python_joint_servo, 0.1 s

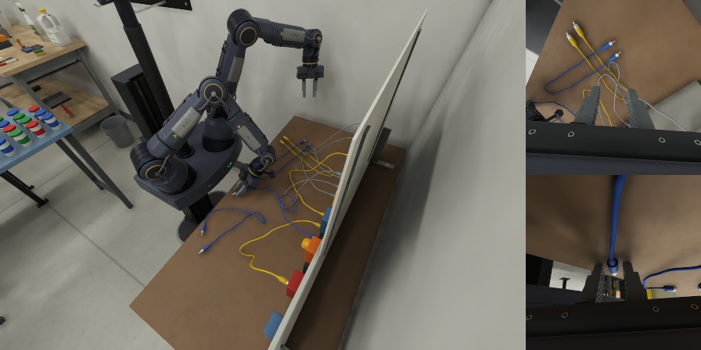R joints -65 75 -35 96 15 71 159, 282 -19 818, -42 -49 -76, 76 -65 0, 25. L joints -21 25 -83 87 -150 -80 60, 378 465 1058, 16 -25 -96, 83 56 0, 34. Torso joints 513. Base. Camera 753 -469 1652, -39 53 -76, 85 53 -6
right.servo_j([-1.126, 1.315, -0.608, 1.682, 0.256, 1.236, 2.780])
right.gripper.move(0.025)
left.servo_j([-0.359, 0.436, -1.451, 1.523, -2.610, -1.400, 1.042])
left.gripper.move(0.034)
torso.move(0.513)
base.move(0.000, 0.000, 0.000)

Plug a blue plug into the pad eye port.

right.gripper.move(0.000)
